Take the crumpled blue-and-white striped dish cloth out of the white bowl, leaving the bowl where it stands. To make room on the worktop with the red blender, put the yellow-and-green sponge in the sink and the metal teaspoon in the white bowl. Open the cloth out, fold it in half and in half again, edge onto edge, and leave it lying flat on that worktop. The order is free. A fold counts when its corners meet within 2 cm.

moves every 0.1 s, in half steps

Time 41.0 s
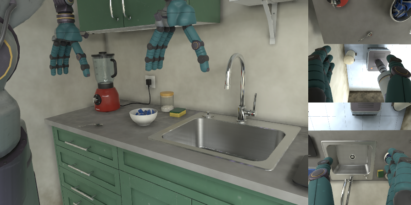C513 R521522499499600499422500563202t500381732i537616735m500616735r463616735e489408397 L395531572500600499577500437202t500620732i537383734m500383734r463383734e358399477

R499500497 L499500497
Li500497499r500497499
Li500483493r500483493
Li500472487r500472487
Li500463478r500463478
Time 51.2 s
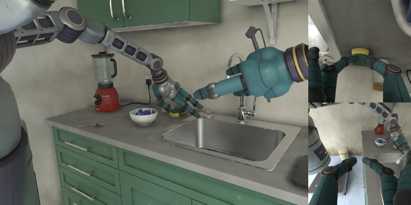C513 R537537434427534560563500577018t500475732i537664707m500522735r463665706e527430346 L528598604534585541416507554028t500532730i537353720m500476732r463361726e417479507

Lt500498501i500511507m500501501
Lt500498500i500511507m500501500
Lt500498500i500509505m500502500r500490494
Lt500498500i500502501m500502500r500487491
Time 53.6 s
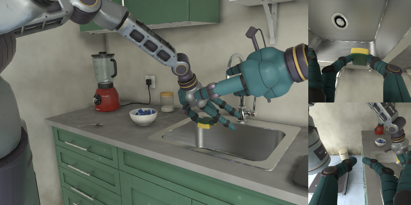C513 R537537434427534560563500577018t500475732i537664707m500522735r463664706e527430346 L559600551537585538422506562044t500538733i537340711m500466736r463338709e439464483

L499586490501502498500r500500499
L498586496
R496500500 L496586500
L496586500
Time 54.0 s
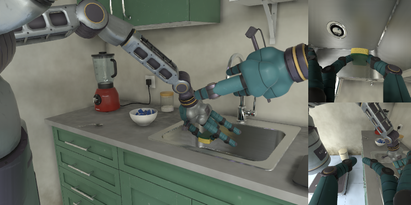C513 R537537434427534560563500577018t500475732i537664707m500522735r463664706e526430346 L560619549537585538422506563044t500538733i537340711m500466736r463344714e444477481

L496584500
L495582501501502498500r500493494
L493568500
L495548501
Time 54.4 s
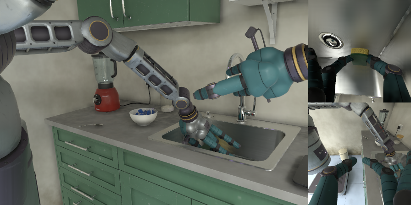C513 R537537434427534560563500577018t500475732i537664707m500522735r463664706e526430346 L559635549538585537423506563044t500538733i537341711m500466736r463342712e447491481

L497524501
hold
hold
hold
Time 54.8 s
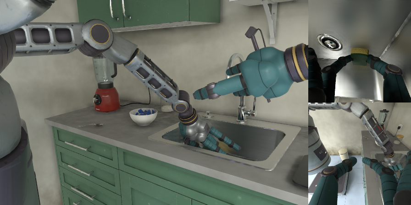C513 R537537434427534560563500577018t500475732i537664707m500522735r463664706e527430346 L559637549538584538423507563044t500538733i537341711m500466736r463341711e447494480

hold
L496502500
L496504500
L497508501
L497512501
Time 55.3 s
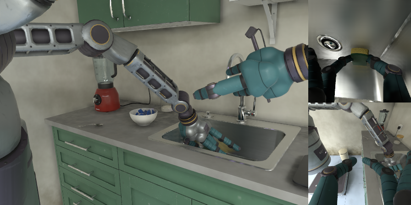C513 R537537434427534560563500577018t500475732i537664707m500522735r463664706e527430346 L559638549538585538423507563044t500538733i537341711m500466736r463341711e447494480

L498512499
L498510499
L498510499
L496512500
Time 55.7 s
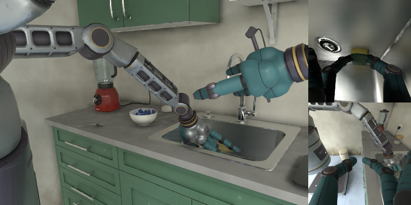C513 R537537434427534560563500577018t500475732i537664707m500522735r463664706e527430346 L559640549538585538423507563044t500538733i537341711m500466736r463341711e447497480

L497512498
L498500499
hold
hold
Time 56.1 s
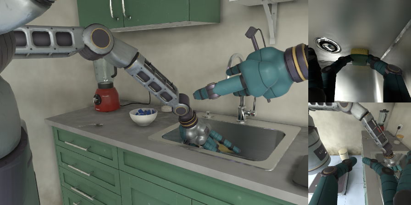C513 R537537434427534560563500577018t500475732i537664707m500522735r463664706e527430346 L559641549538584538423506563044t500537733i537341711m500466736r463341711e447497480

hold
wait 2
Lt500497499i500496497m500504499r500496496
L497500498t500501499i500496496m500500499r500495496
Lt500509499m500491499r500494495
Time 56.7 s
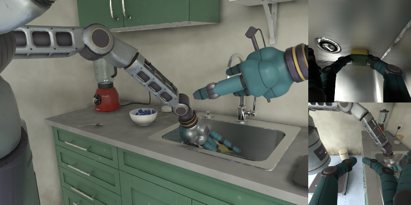C513 R537537434427534560563500577018t500475732i537664707m500522735r463664706e527430346 L559641549538584538423507563046t500538733i537338709m500464736r463340711e447497480

Lt500514499i500497498m500486499
Lt500513499m500488499r500499498
Lm500492500r500499499
Lt500505500m500497500r500497497
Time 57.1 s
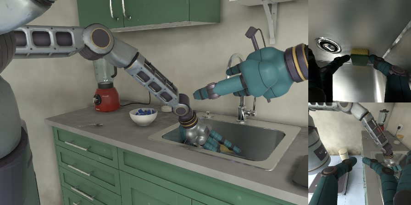C513 R537537434427534560563500577018t500475732i537664707m500522735r463664706e527430346 L559641549538585538423507563073t500551732i537337708m500451735r463340710e447497480

Lt500504500r500496496
Lr500495496
Lr500495495
Li500498498r500496496
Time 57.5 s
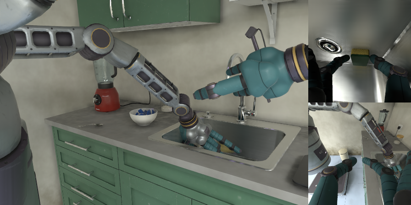C513 R537537434427534560563500577018t500475732i537664707m500522735r463664706e527430346 L559641549538585538423506563075t500553732i537337708m500450735r463337707e448497479

Lr500499499
hold
L495496501t500501500
L493480496i500497497
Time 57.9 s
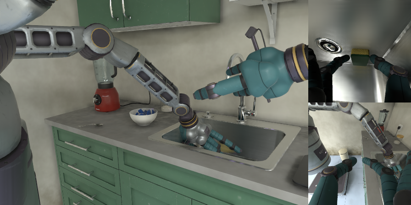C513 R537537434427534560563500577018t500475732i537664707m500522735r463664706e527430346 L559640549538585538423506563075t500553732i537338709m500450735r463336706e448497479

L491458488
L490430478
L487412474499498502500t500499500i500496496
L486404476497494505500
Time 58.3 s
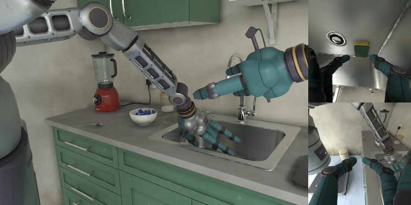C513 R537537434427534559563500578018t500475732i537664707m500522735r463664706e527430346 L557625545539584538422507563076t500554732i537339709m500450735r463336706e448480476

L484408479496494507500
L488442488496496507500
L493480496
hold
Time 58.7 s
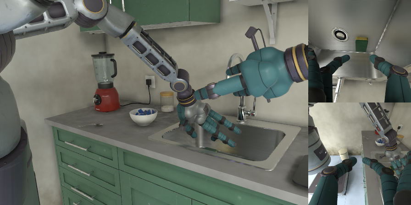C513 R537537434427534560563500577018t500475732i537664707m500522735r463664706e527430346 L555614542535586538421506561075t500553732i537339709m500450735r463336706e446469476

hold
L494476494500498500500t500497500i500497497m500503500
L490450489499496502500t500492500m500509500
L486424485498494503500t500488500m500512500
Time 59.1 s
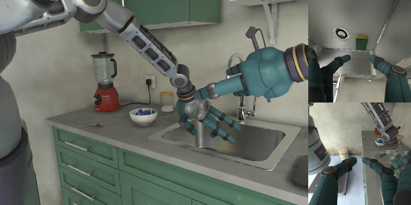C513 R537537434427534560563500577018t500475732i537664707m500522735r463664706e527430346 L554608541534586538419505559066t500549732i537340711m500455735r463336706e445465475

L480410483497492505500t500488500m500512500
L469400486495490504500t500488500m500512500
L455402490492488505500t500495500m500505500
L436412502489484503500t500495500m500505500
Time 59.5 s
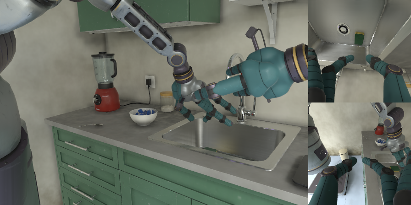C513 R537537434427534559563500578018t500475732i537664707m500522735r463664706e527430346 L547587538530588538415506552042t500537732i537340711m500467735r463336706e438447474

L424424511488482500500t500498500m500503499
L414436519487480499500t500492498i500499499m500514496r500506505
L408444522487478499500t500499500i500496496m500501500r500501500
L405448527487478499500t500493498i500498498m500510497r500504504
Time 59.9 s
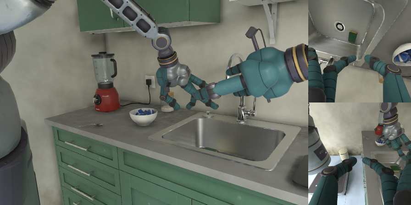C513 R537537434427534560563500577018t500475732i537664707m500522735r463664706e527430346 L529573542527590535409513538031t500533731i537342712m500474733r463339709e424431476

L404450529485478498500t500501501i500494494m500494502r500496497
L401458534484478500500
L399468538484476500500i500494494r500498498
L400482543484474500500i500496496
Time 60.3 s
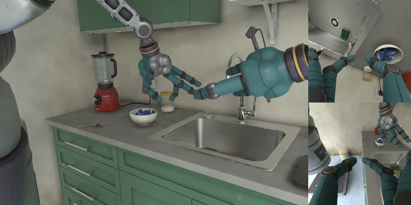C513 R537537434427534559563500577018t500475732i537664707m500522735r463664706e527431346 L508565549524592530404519521035t500533732i537343713m500470734r463336707e407421481

L402494549486474501500i500496497
L402508556486474501500i500496497
L404518557486474501500e447512543
L408522557487474499500i500494494
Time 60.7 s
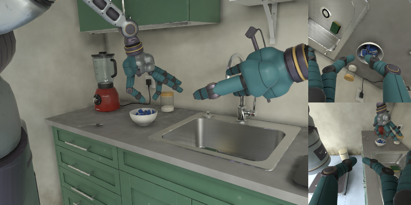C513 R537537434427534560563500577018t500475732i537664707m500522735r463664706e527430346 L488566560520595525402520500035t500533732i537340710m500470734r463336707e395420489

L417522553488476500500
L435516543491482499500
L456510527496488500500
L476506514497494501500
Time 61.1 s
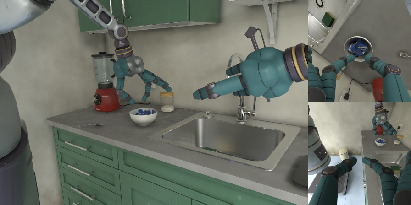C513 R536537434427534560563500577018t500475732i537664707m500522735r463664706e527430346 L476569568518596521403521487035t500533732i537336706m500470734r463336707e387422494

hold
hold
hold
L505516508497500505500t500498500m500502500
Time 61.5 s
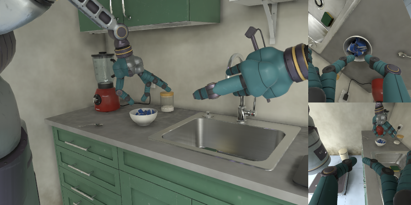C513 R536537434427534560563500577018t500475732i537664707m500522735r463664706e527430346 L475570569517596521403520486035t500533732i537336706m500470734r463336706e387422495

L514536515489500510500t500497499i500501501m500504499r500501501
L523556523484500516500t500491497i500506506m500515495r500507506
L526566527481500517500t500498499i500500501m500503499r500501500
L523566520482500515500t500493498i500506505m500510497r500505504
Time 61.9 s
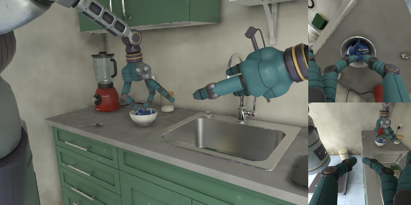C513 R537537434428534560564500577018t500475732i537664707m500522735r463664706e526430346 L480582573505600507401506485022t500528730i537338708m500478732r463340710e397440503

L513562517487500511500t500503502i500498498m500493503r500496496
L508552510494500506500i500495496
L504542505498500503500t500504502i500494494
L502526501i500495496
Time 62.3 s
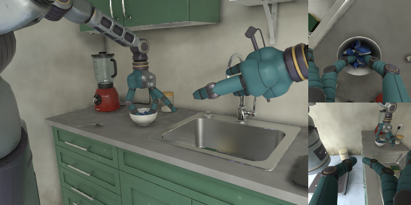C513 R537537434427534560563500577018t500475732i537664707m500522735r463664706e526430346 L482592575499600500401499485029t500530732i537338708m500473734r463336707e406458507

L499512502
L497502501501500498500
L498500499
Lm500498500
Lm500498501
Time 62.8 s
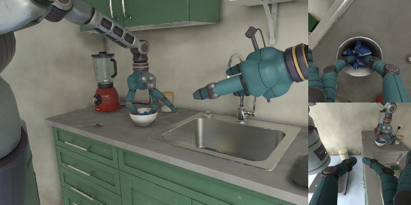C513 R537537434427534560563500577018t500475732i537664707m500522735r463664706e526430346 L482593575500600500401500485029t500530732i537336706m500473734r463336706e406459508

Lm500499501
Lt500496500m500504500
Lm500505500
Lt500495500m500505500
Lt500495500m500505500
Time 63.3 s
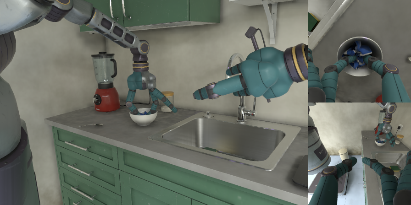C513 R537537434427534560563500577018t500475732i537664707m500522735r463664706e527430346 L482593575500600500401500485022t500527732i537336706m500476735r463336706e406459508

Lt500495500m500505500
Lt500495500m500505500
Lt500495500m500505500
Lt500495500m500506500
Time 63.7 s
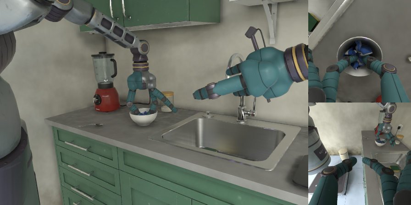C513 R537537434427534560563500577018t500475732i537664707m500522735r463664706e527430346 L482593575500600500401500485012t500522732i537336706m500482735r463336706e406459508

Lt500495500m500506500
Lt500495500m500506499
Lt500495500m500507499
Lt500494500m500507499
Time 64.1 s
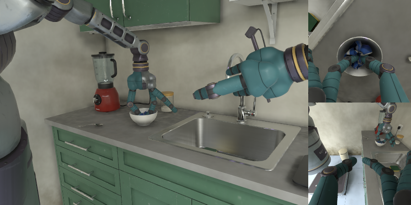C513 R537537434427534560563500577018t500475732i537664707m500522735r463664706e527430346 L482593575500600500401500485004t500517733i537336706m500486736r463336706e406459508

Lt500498499m500507499
Lt500492497i500502502m500512495r500502502
Lt500483493i500509507m500525489r500505505
Lt500475489i500510508m500535481r500509508
Lt500474488i500510508m500537480r500510508
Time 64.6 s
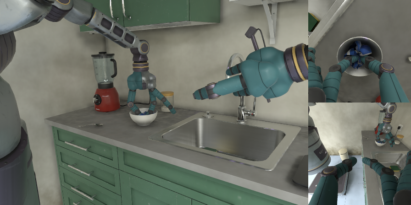C513 R537537434427534560563500577018t500475732i537664707m500522735r463664706e527430346 L482593575500600500401500485001t500516733i537344713m500487736r463342712e406459508

Lt500475488i500510508r500510508
Li500510507r500510507
Li500511507r500511507
Li500511507r500511507
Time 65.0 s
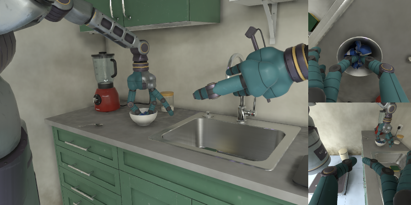C513 R537537434427534560563500577018t500475732i537664707m500522735r463664706e527430346 L482593575500600500401500485001t500516733i537357722m500487736r463356721e406459508

Li500511506r500511507
L497492498504500498500i500511506r500511506
L497478498510500492500i500511506r500511506
L497462498514500488500i500510505r500510505
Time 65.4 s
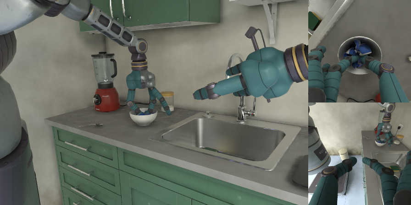C513 R537537434427534559563500577018t500475732i537664707m500522735r463664706e527430346 L482590575503600505401504485001t500516733i537370730m500487736r463369729e404454507

L495454497515500486500r500508504
L493450496518500485500
L493450496518500485500r500503501
L494442494516498484500
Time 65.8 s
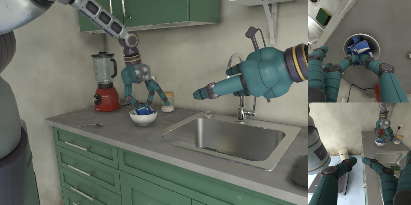C513 R537537434427534559563500577018t500475732i537664707m500522735r463664706e527431346 L482579575515597520403518486001t500516732i537375732m500487736r463376732e396436501

L492434493515496483500
L489422491512494484500
L488414486508490486500
L489408484503484490500i500501500
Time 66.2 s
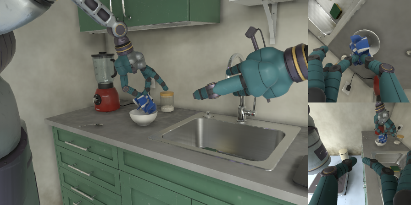C513 R536537434427534559563500578018t500475732i537664707m500522735r463664706e527431346 L480561573525592530407531482001t500516732i537375732m500487736r463376732e388419491

L490404482498482492500
R492502509 L486402480497480494500
R480506526 L485402477494480494500
R467510548 L486402469491480495500
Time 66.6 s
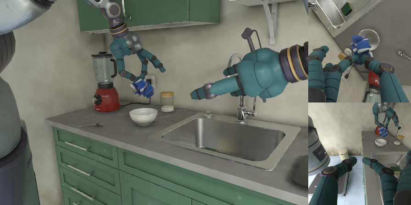C513 R534537438427534559563500577018t500475732i537664707m500522735r463664706e527430347 L478539568527591532413537467001t500516732i537376732m500487736r463376732e380406481

R458514568 L486406461490478497500
R450514580 L487412451488478500500
R449514582 L487420439485478505500
R448516583 L489426428483480509500
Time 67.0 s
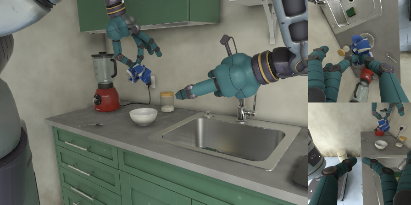C513 R524541455427534559563500578018t500475732i537664707m500522735r463664706e527431354 L475521557522593529420534451001t500516732i537376732m500487736r463376732e373398471

R448514583 L491434420481480509500
R447516582 L490442415479482511500
R448516583 L490450411478482513500
R449514582 L491452409477482515500
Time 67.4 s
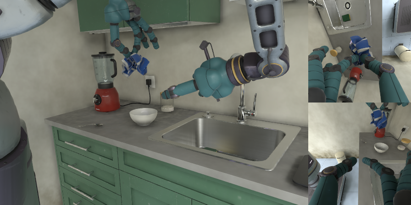C513 R512544473426534559562500578019t500475732i537664707m500522735r463664706e527433363 L473508538513597519427522436001t500516732i537376732m500487736r463376732e372393464

R453514576 L491454409476482514500
R461512563 L492456412476484514500
R468508546 L491456413478486513500
R483506525 L493464426481488512500
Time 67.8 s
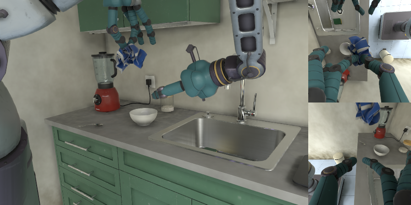C513 R504546486426534559562500578019t500475732i537664707m500522735r463664706e527435370 L471498520504600506434507425001t500516732i537376732m500487736r463376732e373391460

L493474445485490510500
L495488469489494507500
R501500498 L498496487
hold
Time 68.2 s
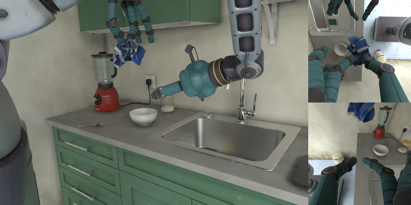C513 R505546486427534559563500577019t500475732i537664707m500522735r463664706e527435371 L471495514500600501437501422001t500516732i537376732m500487736r463376732e374391459

hold
R498500499
L498500496
hold
L498500496
R498500499
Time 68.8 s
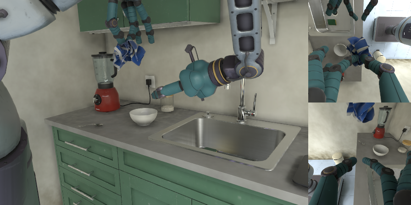C513 R505546486427534559563500577019t500475732i537664707m500522735r463664706e527435370 L471496514499600500437500422001t500516732i537376732m500487736r463376732e375392460

hold
hold
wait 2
R497492501 L498500499500492500500
R495482504502502501500 L500496500500484500500
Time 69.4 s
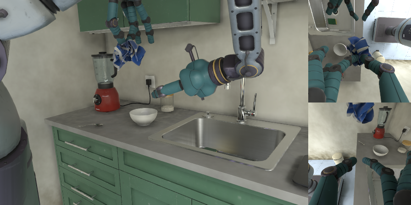C513 R505545487427534560563500577019t500475732i537664707m500522735r463664706e526435370 L471495514499600500440500420001t500516732i537376732m500487736r463376732e375392459

R493472508503504502500 L499494502501476498500
R492466509502506504500 L501492503501470498500
R489462510502506504500e487478495 L501492503498466499500
R490460513505506503500e485476494 L502492504498466499500
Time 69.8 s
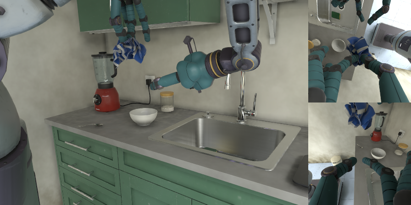C513 R503537489429531564567500574019t500475732i537664707m500522735r463664706e524430368 L472493515500600500461500408001t500516732i537376732m500487736r463376732e376391459

R492460514505508503500 L501492505500466500500
R491462511504508505500 L502490504501466498500
R492460509504506505500 L502490504501466498500
R491460511505506503500 L500492504500466500500
